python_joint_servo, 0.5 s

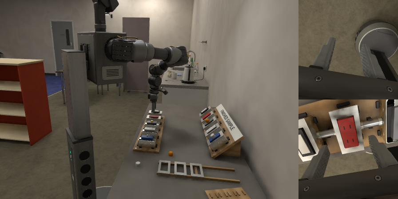R joints 86 1 -118 102 -63 -9 49, 415 -34 131, 0 0 -100, -64 -77 0, 70. L joints 102 74 -122 122 -71 -8 -43, 357 467 205, 0 0 -100, 2 -100 0, 45. Torso joints 926. Base. Camera -359 -1184 619, 51 81 -29, 85 -53 2
right.servo_j([1.507, 0.017, -2.055, 1.777, -1.107, -0.160, 0.861])
right.gripper.move(0.070)
left.servo_j([1.778, 1.297, -2.135, 2.135, -1.232, -0.143, -0.757])
left.gripper.move(0.045)
torso.move(0.926)
base.move(0.000, 0.000, 0.000)

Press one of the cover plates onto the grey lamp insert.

right.servo_j([1.505, 0.024, -2.057, 1.778, -1.103, -0.162, 0.854])
left.servo_j([1.776, 1.286, -2.133, 2.136, -1.232, -0.144, -0.746])
base.move(0.000, 0.000, -0.092)
